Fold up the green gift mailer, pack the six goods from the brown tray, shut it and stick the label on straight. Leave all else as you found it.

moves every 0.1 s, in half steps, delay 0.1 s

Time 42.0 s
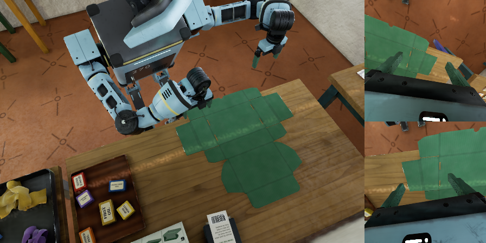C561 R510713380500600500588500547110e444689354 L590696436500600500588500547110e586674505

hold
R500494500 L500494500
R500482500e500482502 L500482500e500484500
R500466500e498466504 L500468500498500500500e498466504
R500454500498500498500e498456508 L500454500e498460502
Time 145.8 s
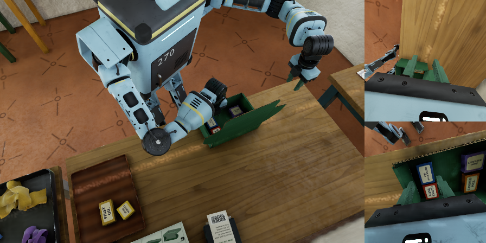C561 R527727382500600500593500538057e471680330 L613695400500600500539500408040e599650476

R424460440500532500500
R406490425500538500503
R400500421500540502500
R402502421500540502500e369478462
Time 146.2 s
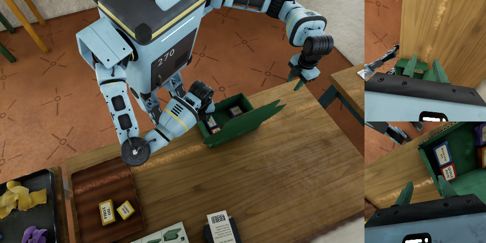C561 R510719369501600500599499515064e455676320 L613695400500600500539500408040e599651476

R404504419500540502500e361468470
R408504417500536502505e359462482
R413506410500532502500e364454494
R417508406500530500500e372446506
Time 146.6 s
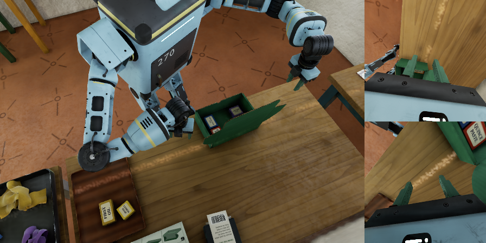C561 R489720351500600501599500486069e425670313 L613694400500600500540500408040e599650476

R423508404500528500500e382442513
R423510404500528502504e397440521
R423508402498528500500
R421510402498528500500
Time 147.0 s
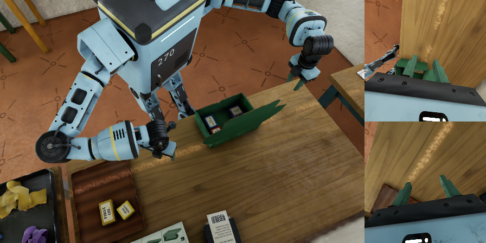C561 R471722329500600501594500465073e399657316 L613694400500600500540500408040e599650476

R419510402500528500500
R421508402500530500504
R423510402500530500500
R423510402500528500500
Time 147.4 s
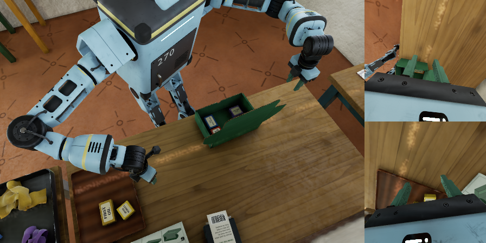C561 R454724308500600501583500445077e384646323 L613694400500600500539500408040e599650476

R423508404498528500500
R425520410498526502503
R436544422500522502500
R454546445500516500500
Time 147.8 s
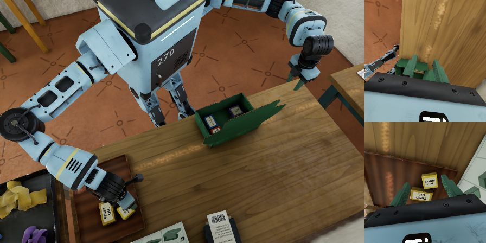C561 R437728287500600500570501429080e379641326 L613694400500600500539500408040e599650476

R479524475
R496504496498502500500
R502500502
hold
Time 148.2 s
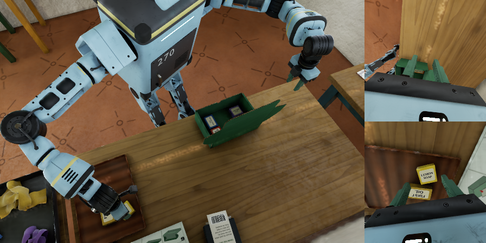C561 R433732282500600500566500425080e380642325 L613694400500600500539500408040e599650476

hold
hold
R502500500
hold
R502500500
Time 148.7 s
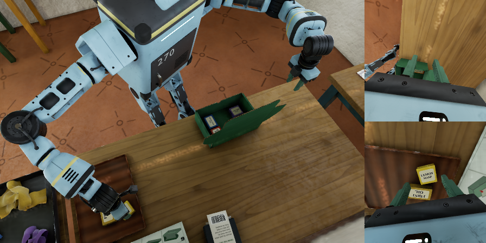C561 R433733282500600500566500425080e380642325 L613694400500600500540500408040e599650476

hold
hold
R502526496500500500496
R506552492500498500483
R504560494
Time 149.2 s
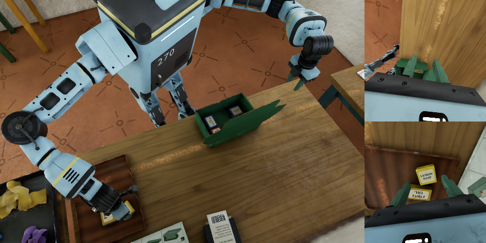C561 R434735282500600500566500425076e381644325 L613694400500600500539500408040e599650476

R500550498
R498528500
hold
hold
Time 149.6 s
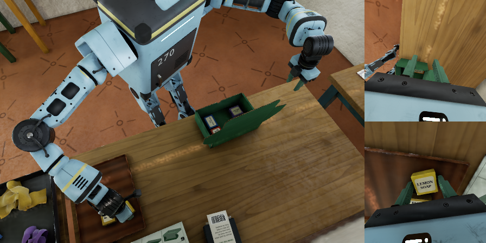C561 R434745281500600500567500426063e384649323 L613695400500600500539500408040e599650476

R500500500500500500479
hold
hold
hold
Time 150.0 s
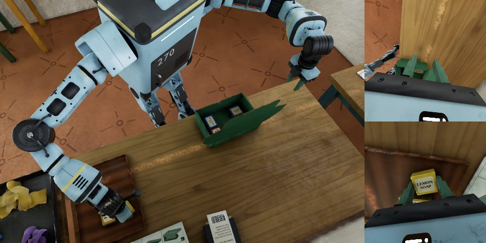C561 R434745281500600500567500426053e384649323 L613694400500600500539500408040e599650476

hold
hold
R506448508500498500500
R519402521500494500500
R542412553500482500500
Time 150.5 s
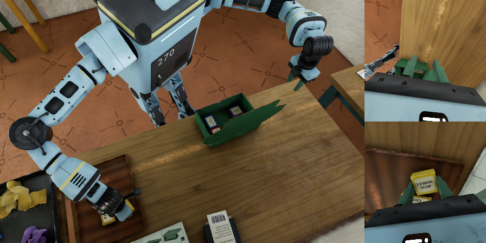C561 R435738282500600500568500427053e383647323 L613695400500600500539500408040e599650476

R566452584502470500500
R581476598500466500500
R585486600500464500500
R583488600502464500500
